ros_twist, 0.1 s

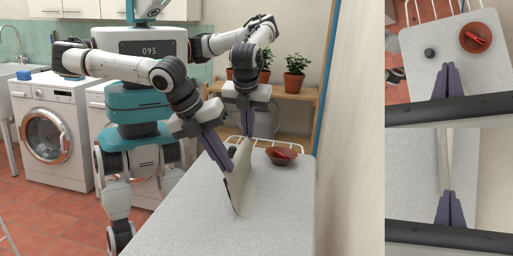R 646 25 1000, 15 50 -85, 71 55 45, 2. L 478 201 1002, -25 30 -92, 76 64 0, 2. Camera 1225 -338 1345, -85 40 -35, 42 91 1

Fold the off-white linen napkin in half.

right_twist: {linear: {x: -0.080, y: -0.083, z: -0.075}, angular: {x: -0.42, y: 0.47, z: 0.00}}
right_gripper: {position: 0.000}
left_twist: {linear: {x: -0.086, y: -0.092, z: -0.078}, angular: {x: 0.00, y: 0.00, z: 0.00}}
left_gripper: {position: 0.005}
